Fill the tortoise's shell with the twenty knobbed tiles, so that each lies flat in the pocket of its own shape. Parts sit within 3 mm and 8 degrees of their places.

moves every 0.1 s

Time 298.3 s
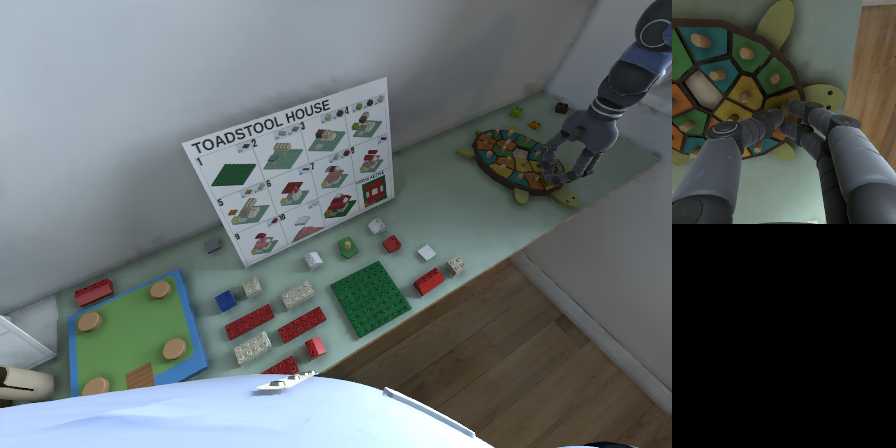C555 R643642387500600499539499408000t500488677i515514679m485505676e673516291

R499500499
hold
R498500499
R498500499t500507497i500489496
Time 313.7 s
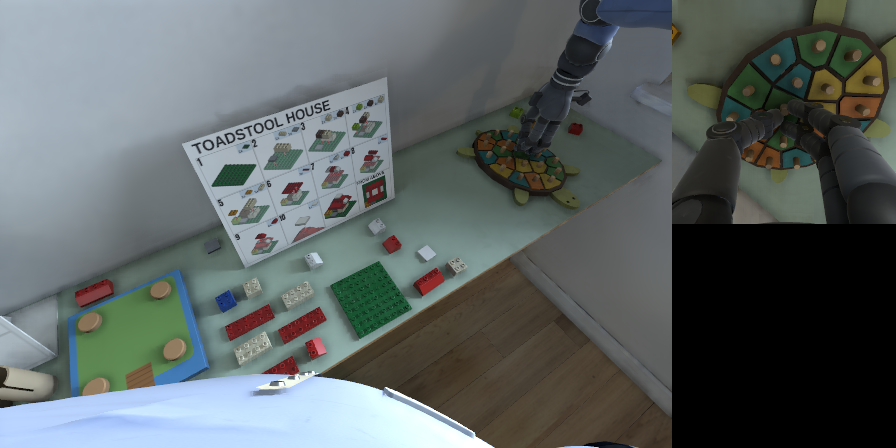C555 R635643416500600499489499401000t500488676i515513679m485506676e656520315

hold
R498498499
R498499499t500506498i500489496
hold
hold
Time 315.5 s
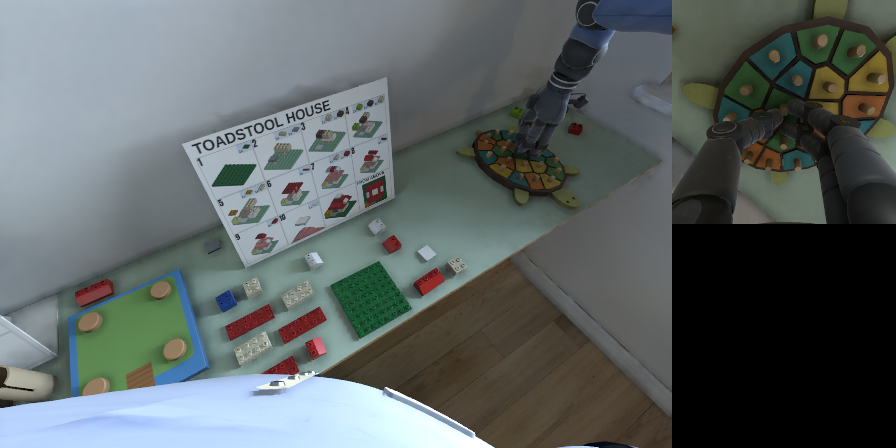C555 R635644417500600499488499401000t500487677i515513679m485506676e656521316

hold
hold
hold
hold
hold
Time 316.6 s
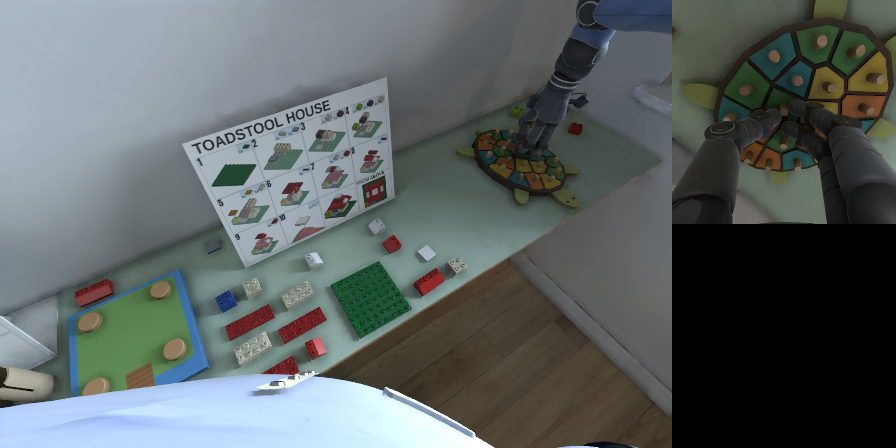C555 R635644416500600499488499401005t500484677i515515679m485508676e656521316

Rt500494499i500506499m500510501
Rt500496500i500503500m500508502
Rm500506502
hold
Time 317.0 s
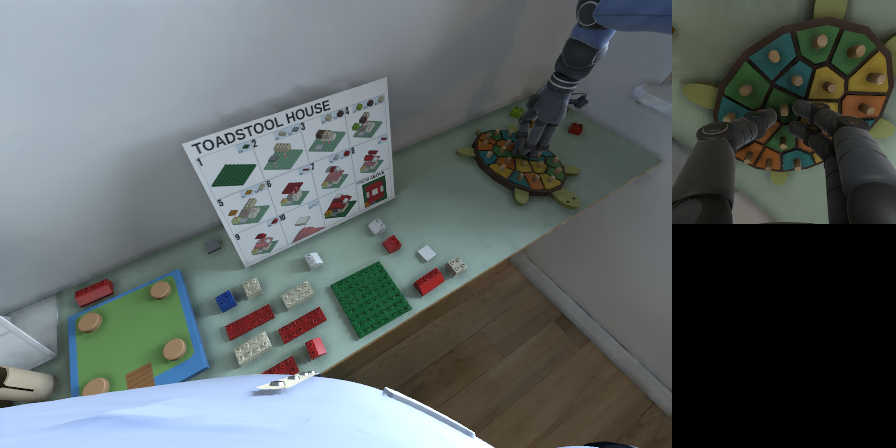C555 R635644416500600499488499401018t500479676i515520678m485518678e656521316

hold
hold
R499494499
R499489499
R498484500
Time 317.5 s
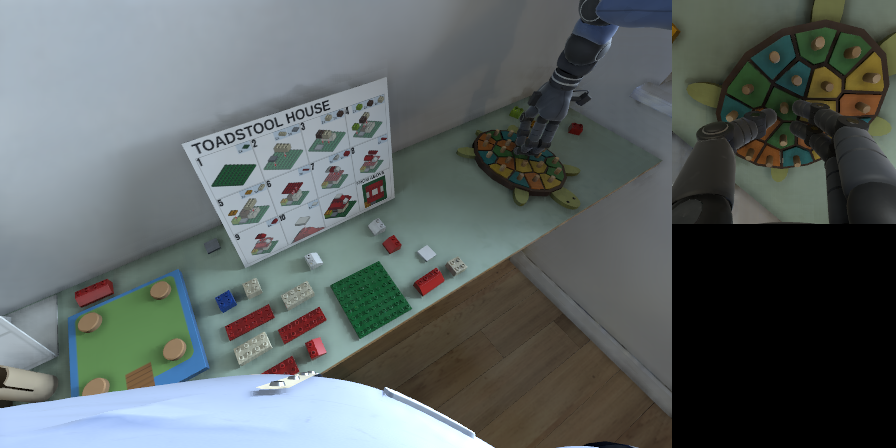C555 R635642416500600499488499401018t500479677i515520678m485519678e656520315

R498480499t500496500i500504500m500505500
R497473499t500488500i500512500m500513500
R494466498t500480500i500520500m500521500
R486465494t500475500i500525500m500525500
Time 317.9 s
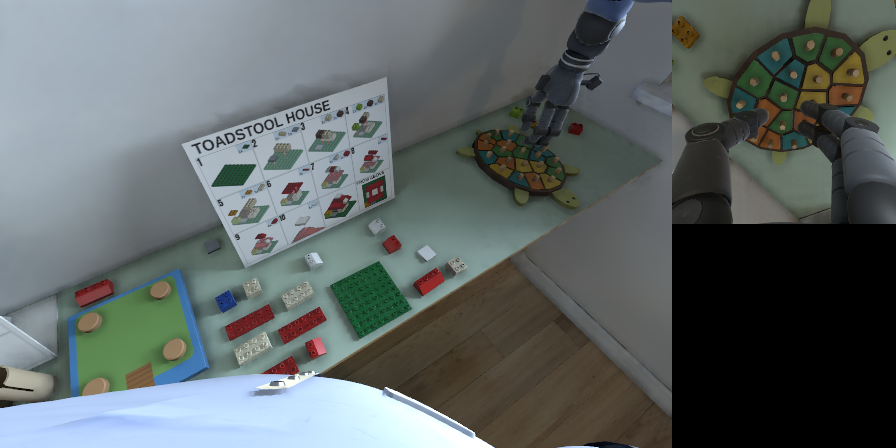C555 R633630416500600499488499401048t500464677i515535679m485534678e656515313

R479466491t500474500i500527500m500527500
R472471488t500473500i500527499m500528500e496485498
R469475487t500473500i500527499m500528500
R472481488i500520499m500520499
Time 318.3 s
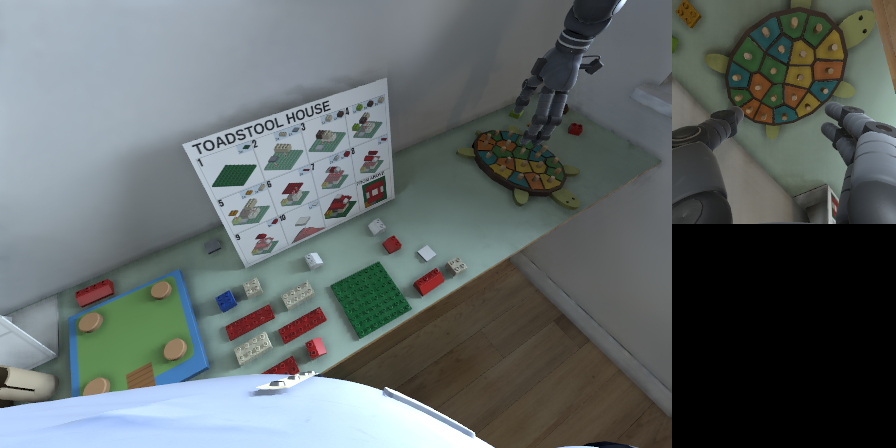C555 R622619411500600500488500401115t500430677i515568678m485569679e656508311

R477485490t500489499m500511499
R482488492e495492501
R486491494e493489501
R490492496t500499500e493489501
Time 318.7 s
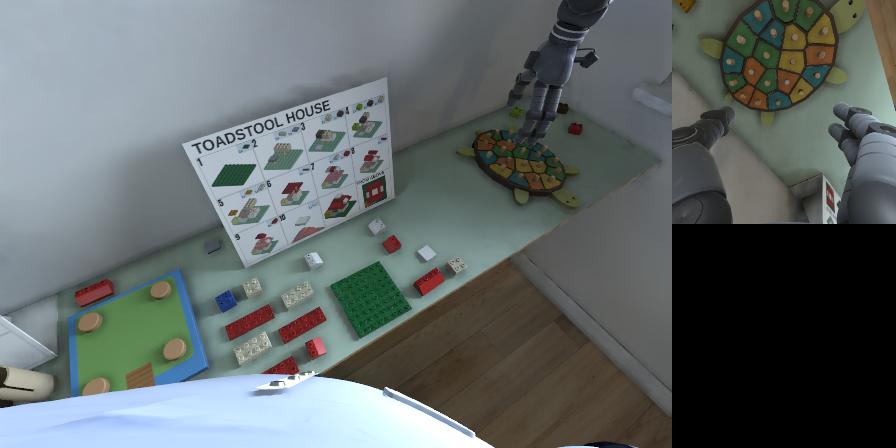C555 R615615408500600499488499401129t500423676i515575678m485575678e654503310

R493494497
R495496498e497496502
R496497498
hold
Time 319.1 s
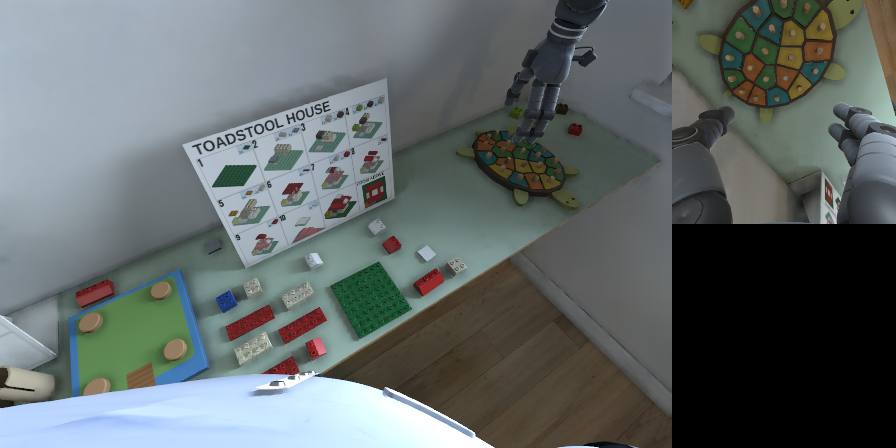C555 R613614408500600499488499401129t500423676i515575678m485575678e652500310

R498498498
hold
hold
hold
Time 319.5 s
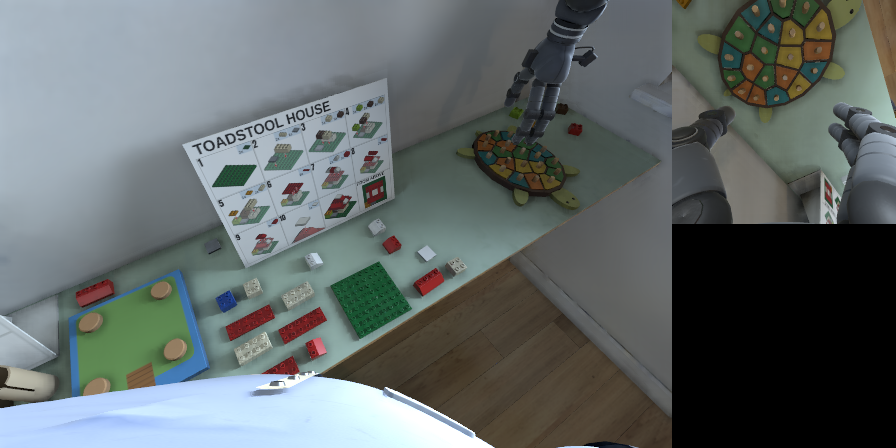C555 R613614408500600499488499401129t500423676i515575678m485575678e652500310

hold
hold
hold
hold
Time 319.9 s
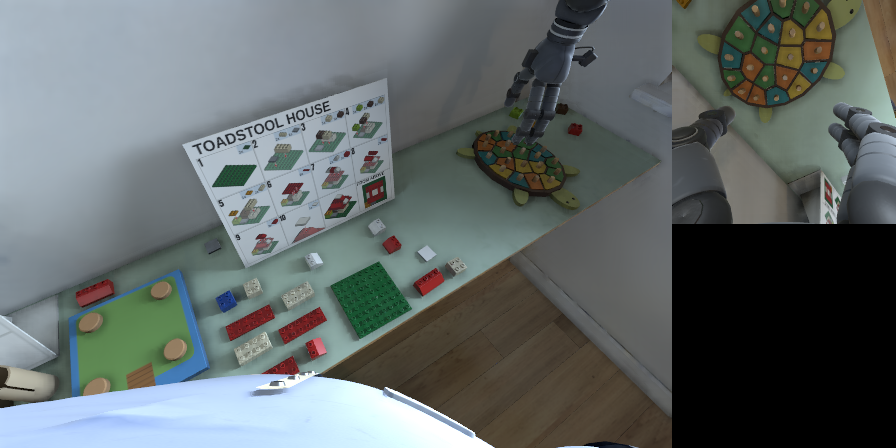C555 R613614408500600499488499401129t500423676i515575678m485575678e652500310

done
